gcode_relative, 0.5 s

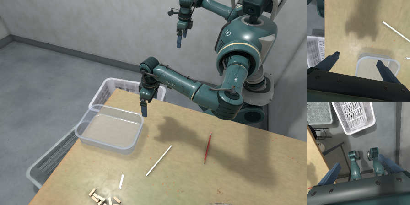R 352 21 227, 0 0 -100, 0 -100 0, 110. L 362 478 147, 0 0 -100, 1 100 0, 110. Camera 136 1029 804, 24 -64 -73, -93 -36 1

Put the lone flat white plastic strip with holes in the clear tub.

T2 G91 G1 X-22.3 Y67.8 Z-13.1 A2.8 B1.6 C-16.2 S49.5
